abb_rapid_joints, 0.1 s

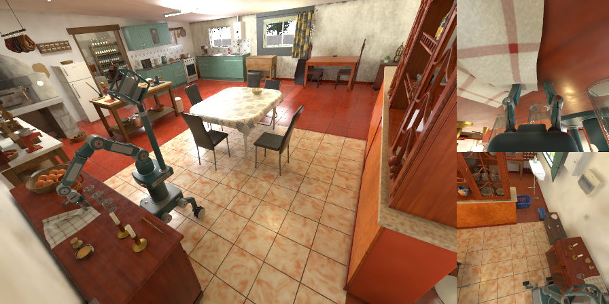R joints -1 37 92 11 62 30, 532 45 12, -20 17 -97, -57 -82 -2, 38. Base. Camera 614 1484 1000, -64 -53 -56, -58 81 -10
MoveAbsJ [-1.1,37.2,92.3,11.2,62.3,29.7], vmax, fine, tool0;
g_MoveTo 38.1;
Set_base [0.0,0.0,0.0];

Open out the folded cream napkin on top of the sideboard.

MoveAbsJ [-1.4,37.7,91.7,11.2,62.4,30.0], vmax, fine, tool0;
g_MoveTo 27.4;
